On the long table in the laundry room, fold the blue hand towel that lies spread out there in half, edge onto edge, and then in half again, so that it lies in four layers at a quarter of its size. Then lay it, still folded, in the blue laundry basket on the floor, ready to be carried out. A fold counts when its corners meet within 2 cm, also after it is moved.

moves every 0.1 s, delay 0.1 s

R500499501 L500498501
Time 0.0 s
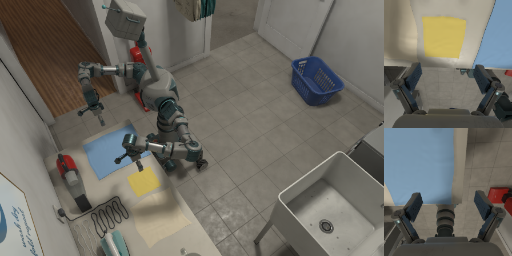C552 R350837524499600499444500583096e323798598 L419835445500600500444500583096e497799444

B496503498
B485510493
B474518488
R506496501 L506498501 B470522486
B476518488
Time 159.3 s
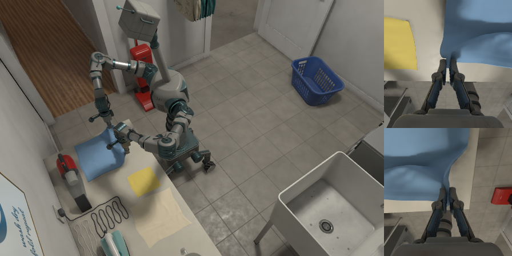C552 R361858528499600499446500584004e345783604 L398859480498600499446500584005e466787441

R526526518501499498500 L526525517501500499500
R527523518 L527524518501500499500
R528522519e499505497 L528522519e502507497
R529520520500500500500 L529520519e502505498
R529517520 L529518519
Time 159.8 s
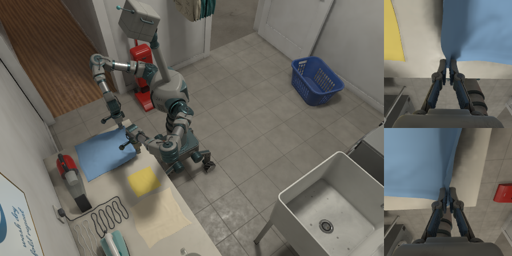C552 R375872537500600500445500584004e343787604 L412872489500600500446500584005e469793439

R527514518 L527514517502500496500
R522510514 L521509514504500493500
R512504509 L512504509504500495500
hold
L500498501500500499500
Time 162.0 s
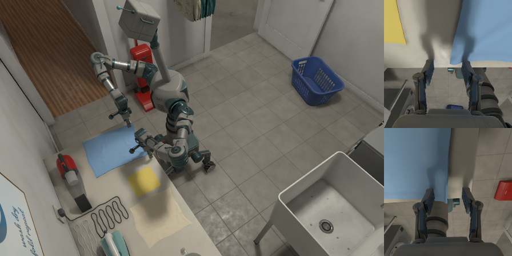C552 R381877551500600500447500585054e342788610 L427878488507600505447499585055e480799436

R491479506500500500500e503491517 L500479491498500501500
R491471493 L489473497497500504500
R490470481 L479471501497499505500
R489474476 L474475503497500505500e481481506
R492484483 L481485503498500503500
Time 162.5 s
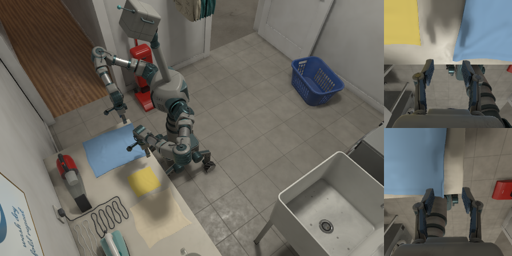C552 R375865549500600500447500585054e344783617 L422866484502600502447500585055e485795437

hold
hold
L501498501
R499499500500501500500 L499498500500501500500
R492499494500508500500 L489499496500508500500
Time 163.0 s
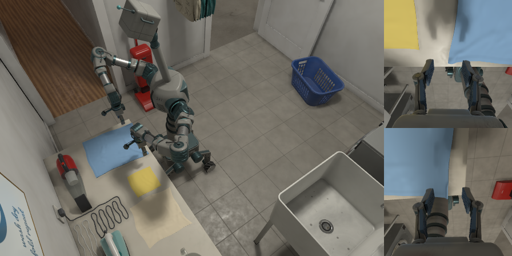C552 R374863546500600500447500585054e344782615 L419864484500600500447500585055e481791438

R484500488500515500497 L478499492499515500497
R479501485500518500500 L471499490499518500500
R477501485500518500496e500501491 L470499490500518500496
R478500486499518500500 L471499490500518501500
R479499485499519501500 L472499490499519501500
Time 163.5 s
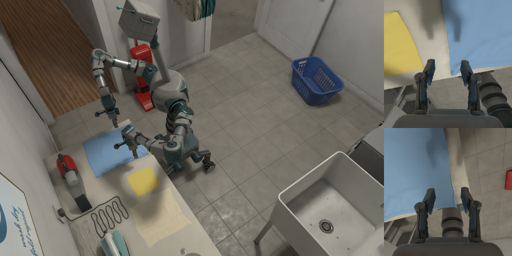C552 R364864538501600501472500596050e344783611 L406864479501600501472500596050e473792438

R479500485500519501500 L472499490499519501500e478499505
R479500484500518501497 L471499490500518501497
R479500485499518500500 L472499490500518501500
R479500485499518500500 L472499490499519500500
R479500485500518501500 L471499490499519500500
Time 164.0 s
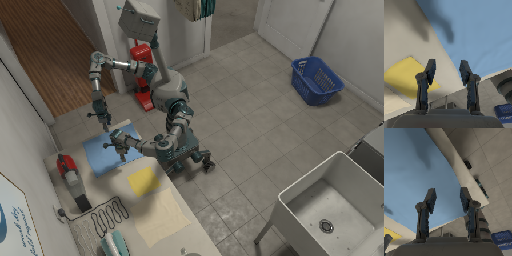C552 R353864530501600500507500600047e344784606 L391864473500600501507499600047e463793440

R479500485500519501497 L471499490499518501497
R480500485500519501500e502504482 L472499490499518501500
R479500485499518501500e502504484 L472498490499518501500
R480500485499518501500e502506482 L472498491500518501500
R480500486499518500497e501508484 L473499491500519501497
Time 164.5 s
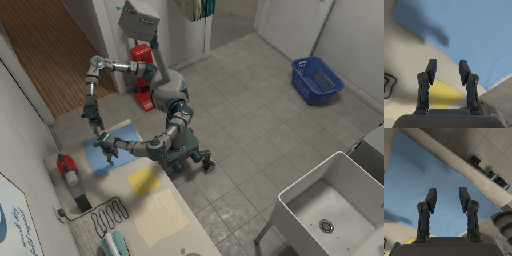C552 R341865521500600500540500592044e345786598 L375865467500600500540500592044e451795444

R482500487500518500500 L476500491499519501500
R484500488500518501500 L478499492499518501500
R485501490500518501500 L480500493499518500500
R483502489499518501500 L479502492499518500500
R476507484499517500500 L472507488499517501500e474511515
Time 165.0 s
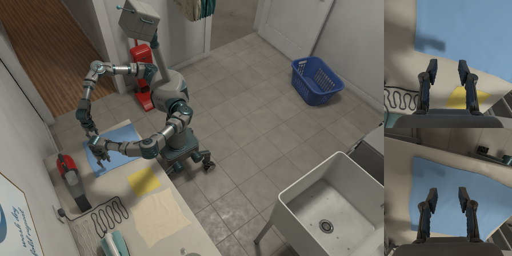C552 R332866514500600500569500573041e346789590 L362865462501600500569500573041e441799448

R469512480500516500500 L465511484500516501500e466516521
R470515482500515501500 L467514484499515501500
R476514486500514501500 L475514487499514501500
R488507493499509501500 L488507493499509501500
R497501499
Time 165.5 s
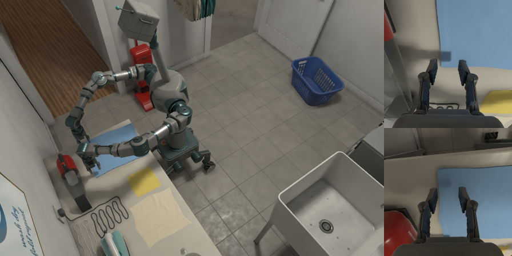C552 R317873504501600500586499551041e348800578 L346872455500600500586499551041e427807457

hold
L501498501
hold
hold
hold
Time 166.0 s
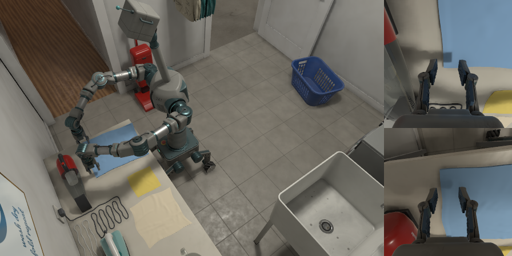C552 R317873504500600500587500550041e348801577 L346873454500600500587500550041e426807457

hold
R501497501 L502498501
L502497501
R502497501
hold
hold
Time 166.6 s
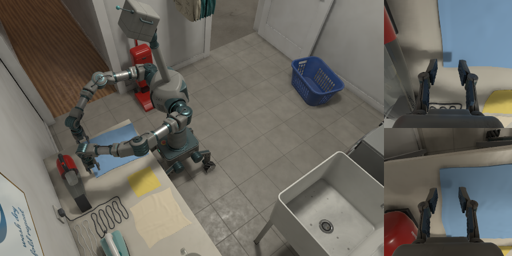C552 R317872504500600500587500550041e348800577 L346872454500600500587500550041e427807457

L501499501
R500504503 L502504502
R499512506 L504513503
R498518507501499500500 L505518503
R499517505 L504518502500499500500
R500512503 L502513502
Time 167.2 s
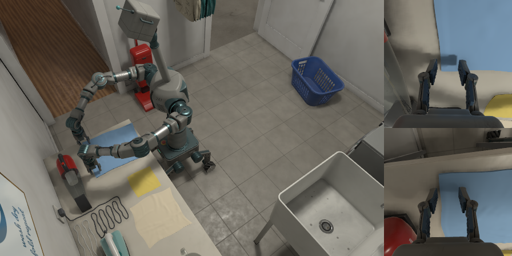C552 R317877506500600500586500550041e348803578 L347877455500600500587500550041e427810456

R501506502 L502506502
R501503502500500501497 L501502501
hold
R500502501 L500502501500500500497
R499502501
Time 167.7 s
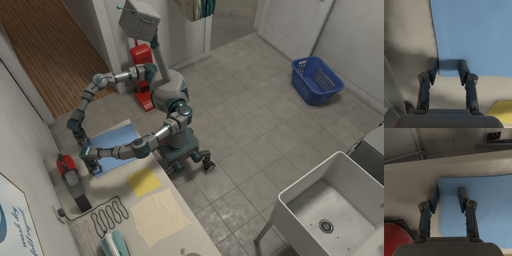C552 R317880506500600501586500551039e347805577 L348881455500600500586500551041e427812456

R501501502499500500494 L502502501500500500492
R503501503 L503502502
R504502503500500501490 L504502503500500500490
R505501504 L506501504
R505502504500500501490 L506501503499500500490
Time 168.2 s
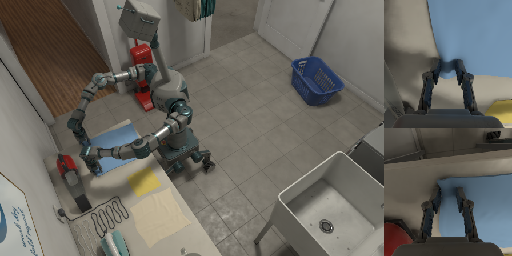C552 R318880507500600500586500551026e347804578 L349881456500600500586500551025e428812455

R505502504500500500490 L506502503499500500490
R505501505500500500491 L505501503500500501492
R505501505500500500493 L506501503500500500494
R505501504 L505501503
hold
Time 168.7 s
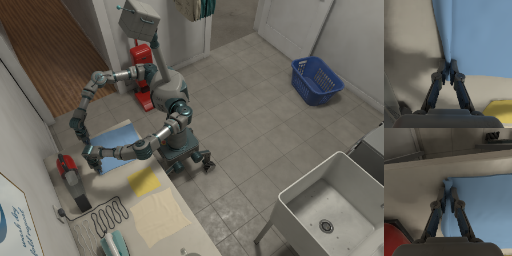C552 R320880508500600500586500551007e346802581 L351881457500600500586500551006e431811453

hold
hold
R511490507 L511490506
R522478512 L522479511
R530467516 L530468516
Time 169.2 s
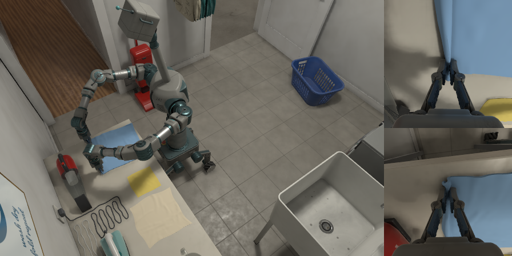C552 R323878510500600501586500551006e346800583 L354879459500600500586500551006e432810452

R536462518 L535463519e526478487
R539465520 L539465520e529479487
R541469522500500499490 L541469521e529482488
R544475523e501488511 L543476522e529486489
R546481524e507478517 L545481524e528490489
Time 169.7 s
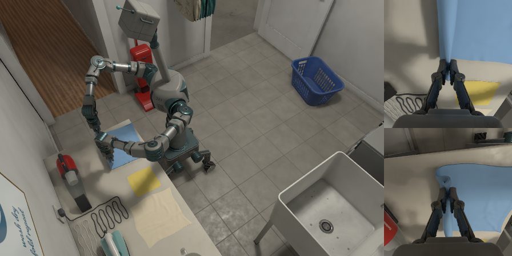C552 R343861520499600500586501551005e347783595 L374863469499600499586501551006e448799444

R547491525 L547491525501500499500e528496490
R548498525 L547499524e525498492
R545506523 L544507523
R539511520 L538510520
R523507513 L523507513
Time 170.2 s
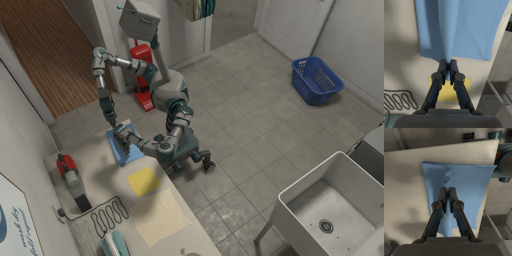C552 R367860532499600500586501551004e350773603 L397862481499600499586501551006e463796439

R509502506
hold
hold
hold
hold
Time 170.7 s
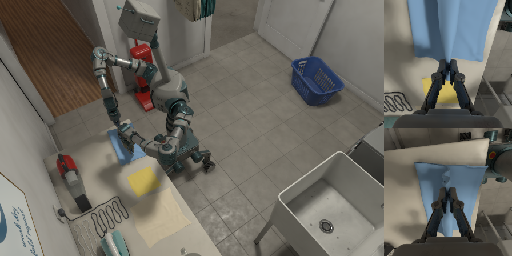C552 R371862534500600500586500551004e351773603 L401863483500600500586500551006e466797438

R500499501 L500499501
hold
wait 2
R488490496 L489489497
R476480491 L478479492
R468475488500501500500 L470474489e482490508
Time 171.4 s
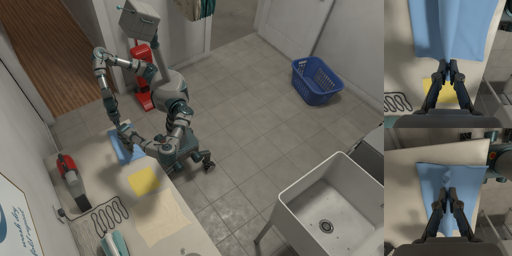C552 R369861533500600500586500551004e350773604 L399862482500600500586500551006e465797439

R465476487 L468474487e481489509
R463477485 L465475485e479490510
R464481483 L465479483
R466484483 L467484483
R473490487 L474490486
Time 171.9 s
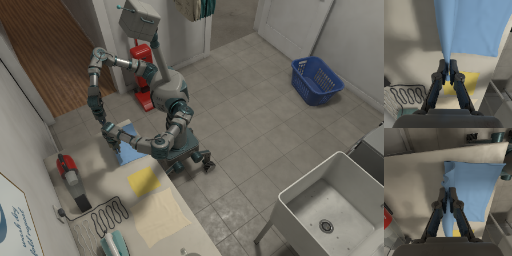C552 R350849525501600500586499550004e350774602 L382850474501600500586499551006e455791443

R494500498 L494500498
R516511509e501498502 L515510509
R531517517 L531518517
R538520521 L537521520e521505490
R539521522 L539521522
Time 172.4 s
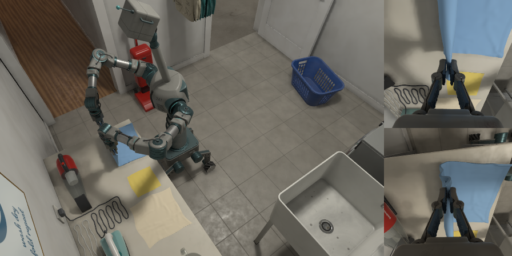C552 R350851525499600500586501550004e350775602 L381852474500600500586500551006e455793443

R539519522 L539519522
R538516521 L538517521
R533513519 L534514519
R520507512e502498497 L520508512
R507502505 L507502505
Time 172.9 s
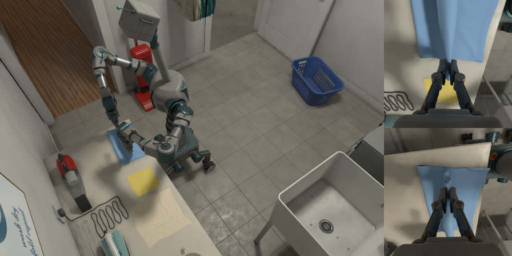C552 R369862536499600500586501550004e350773605 L401863485499600500586501551006e465796439

hold
L500499501
hold
hold
R489490495 L490489495
